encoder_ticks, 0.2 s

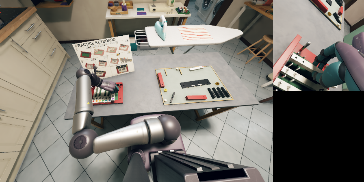R joints -96 81 -88 84 42 101 99, 367 298 61, -6 -5 -100, -2 -100 5, 8, tips 15 36 124, 24 58 125, 6 59 125, -10 43 56, -22 42 51. Torso joints 577. Base. Head -4 60. Camera 7 151 666, 50 -4 -87, -8 -100 0
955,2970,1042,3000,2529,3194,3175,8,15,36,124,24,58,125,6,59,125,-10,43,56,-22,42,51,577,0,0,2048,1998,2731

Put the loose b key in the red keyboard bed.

959,2977,1050,2996,2537,3196,3190,0,17,50,119,23,52,122,6,52,122,-10,43,56,-21,41,51,577,0,0,2048,1997,2731
